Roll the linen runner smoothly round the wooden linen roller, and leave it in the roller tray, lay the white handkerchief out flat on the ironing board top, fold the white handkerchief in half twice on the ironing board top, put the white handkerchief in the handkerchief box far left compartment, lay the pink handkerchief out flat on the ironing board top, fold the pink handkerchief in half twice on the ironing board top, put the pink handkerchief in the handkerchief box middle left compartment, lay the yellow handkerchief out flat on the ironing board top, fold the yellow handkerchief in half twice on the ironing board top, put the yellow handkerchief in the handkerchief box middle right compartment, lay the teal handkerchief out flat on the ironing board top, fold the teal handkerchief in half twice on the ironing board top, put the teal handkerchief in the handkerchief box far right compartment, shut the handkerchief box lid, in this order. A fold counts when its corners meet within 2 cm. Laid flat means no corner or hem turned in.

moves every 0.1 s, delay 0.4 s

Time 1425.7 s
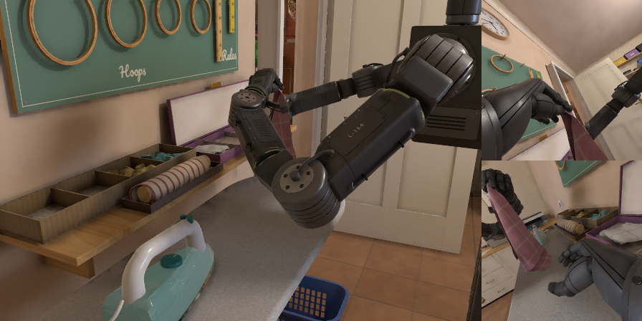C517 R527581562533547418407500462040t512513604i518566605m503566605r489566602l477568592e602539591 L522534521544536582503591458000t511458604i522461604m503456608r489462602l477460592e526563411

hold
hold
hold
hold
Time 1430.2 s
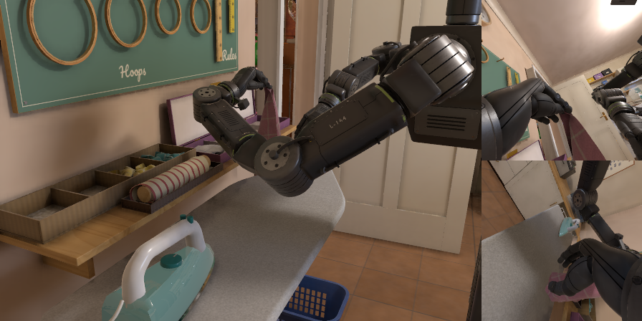C517 R544575528457590510460491409037t512515604i518564605m503564605r489564602l477566592e619522600 L515534528572536559487591460000t510455603i521463604m504453609r489462602l477460592e520560438

R485505483505491517500
R484505484505492516500
R488504488504494512500
R493503493
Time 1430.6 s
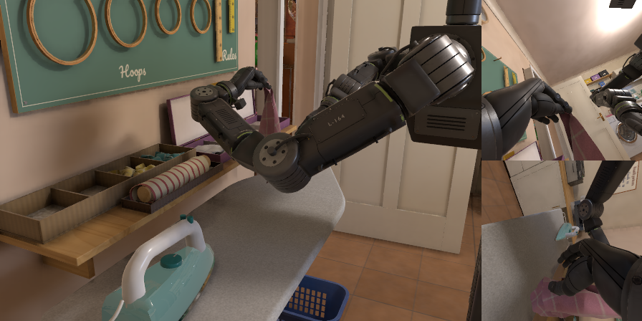C517 R541575522442581511472492404037t512515604i518564605m503564605r489564602l477566592e616527599 L515534528574537557485591460000t510455603i521463604m504453609r489462602l477460592e519559439

hold
hold
R501501499500500501500
hold
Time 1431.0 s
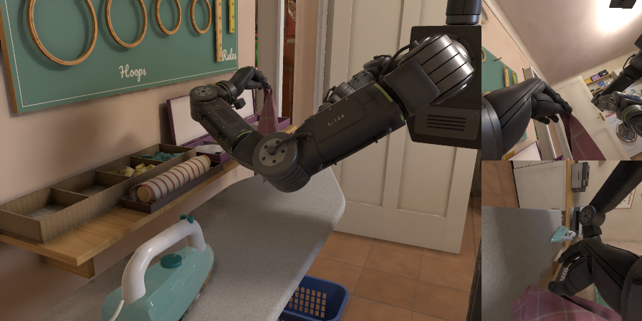C517 R536576518428569509482493402037t512515604i518564605m503564605r489564602l477566592e612533597 L514534529574537557485591460000t510455603i521463604m504453609r489462602l477460592e519559440

hold
hold
hold
hold
